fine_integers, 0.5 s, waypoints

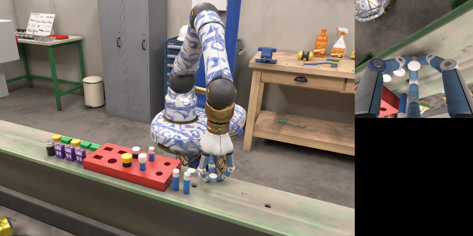R 395 357 14, -1 -1 -100, 72 69 -1, 17, tips 0 -16 145, 14 8 146, -16 8 146. Base. Camera 1004 664 492, -74 -54 -40, -59 80 2
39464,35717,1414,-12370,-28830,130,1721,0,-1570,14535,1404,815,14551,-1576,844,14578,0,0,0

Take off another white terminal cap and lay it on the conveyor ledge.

39430,35694,1450,-12325,-28804,141,2477,0,-1934,14574,1774,1058,14602,-1919,1085,14604,5,-6,-8
